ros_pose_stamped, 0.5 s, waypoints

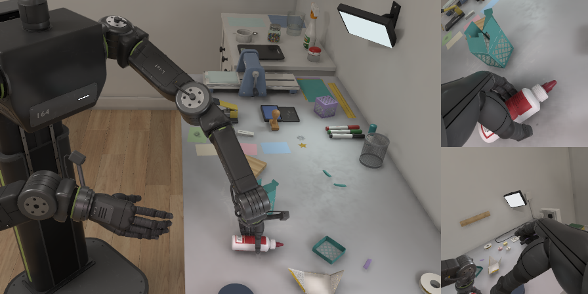R 549 -97 1078, 16 87 -46, 98 -9 16, 81, tips 13 -10 103, 18 89 104, 3 89 105, -11 90 102, -24 88 86. L 608 220 775, 25 -11 -96, 62 -74 25, 52, tips 13 -7 105, 18 -72 105, 3 -72 105, -11 -72 102, -23 -74 92. Camera 1042 -528 1685, -50 65 -57, 76 64 6
right_pose: {position: {x: 0.5491, y: -0.0973, z: 1.0776}, orientation: {x: -0.604, y: -0.605, z: -0.426, w: 0.295}}
right_gripper: {position: 0.0806}
right_thumb: {thumb_x: 0.0125, thumb_y: -0.0103, thumb_z: 0.1033}
right_index: {index_x: 0.0178, index_y: 0.0890, index_z: 0.1043}
right_middle: {middle_x: 0.0033, middle_y: 0.0895, middle_z: 0.1053}
right_ring: {ring_x: -0.0106, ring_y: 0.0899, ring_z: 0.1022}
right_little: {little_x: -0.0236, little_y: 0.0879, little_z: 0.0858}
left_pose: {position: {x: 0.6084, y: 0.2203, z: 0.7751}, orientation: {x: 0.928, y: 0.346, z: 0.098, w: 0.097}}
left_gripper: {position: 0.0522}
left_thumb: {thumb_x: 0.0125, thumb_y: -0.0069, thumb_z: 0.1046}
left_index: {index_x: 0.0181, index_y: -0.0718, index_z: 0.1051}
left_middle: {middle_x: 0.0033, middle_y: -0.0716, middle_z: 0.1051}
left_ring: {ring_x: -0.0109, ring_y: -0.0718, ring_z: 0.1024}
left_little: {little_x: -0.0232, little_y: -0.0737, little_z: 0.0920}

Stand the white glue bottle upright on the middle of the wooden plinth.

right_pose: {position: {x: 0.5491, y: -0.0961, z: 1.0776}, orientation: {x: -0.604, y: -0.605, z: -0.426, w: 0.294}}
left_pose: {position: {x: 0.6083, y: 0.2204, z: 0.7751}, orientation: {x: 0.928, y: 0.346, z: 0.099, w: 0.097}}
left_gripper: {position: 0.0217}
left_thumb: {thumb_x: 0.0125, thumb_y: -0.0216, thumb_z: 0.1047}
left_index: {index_x: 0.0181, index_y: -0.0625, index_z: 0.1052}
left_middle: {middle_x: 0.0033, middle_y: -0.0589, middle_z: 0.1052}
left_ring: {ring_x: -0.0109, ring_y: -0.0592, ring_z: 0.1024}
left_little: {little_x: -0.0231, little_y: -0.0609, little_z: 0.0917}
